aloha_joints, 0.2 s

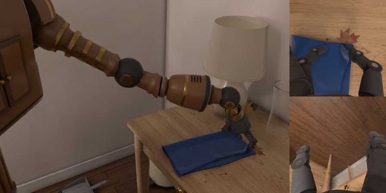R joints 23 0 80 0 -103 -90, 579 -237 18, 0 0 -100, 0 100 0, 126, tips 0 -75 145, 23 74 147, 0 74 147, -23 74 147. L joints 52 11 28 -6 -57 124, 781 431 38, 37 26 -89, 63 -77 4, 47, tips 0 33 145, 23 -101 131, 0 -32 147, -23 -101 131. Torso joints 768. Camera 651 -502 722, -24 84 -49, 96 27 -1
[0.912, 0.200, 0.491, -0.103, -0.992, 2.172, 0.38, 0.000, 0.033, 0.145, 0.023, -0.101, 0.131, 0.000, -0.032, 0.147, -0.023, -0.101, 0.131, 0.402, 0.000, 1.402, 0.000, -1.804, -1.571, 1.00, 0.000, -0.075, 0.145, 0.023, 0.074, 0.147, 0.000, 0.074, 0.147, -0.023, 0.074, 0.147, 0.768]

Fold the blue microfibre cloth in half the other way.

[0.912, 0.200, 0.490, -0.103, -0.991, 2.172, 0.40, 0.000, 0.035, 0.144, 0.023, -0.102, 0.129, 0.000, -0.033, 0.147, -0.023, -0.103, 0.129, 0.402, 0.000, 1.402, 0.000, -1.804, -1.571, 1.00, 0.000, -0.075, 0.145, 0.023, 0.074, 0.147, 0.000, 0.074, 0.147, -0.023, 0.074, 0.147, 0.768]
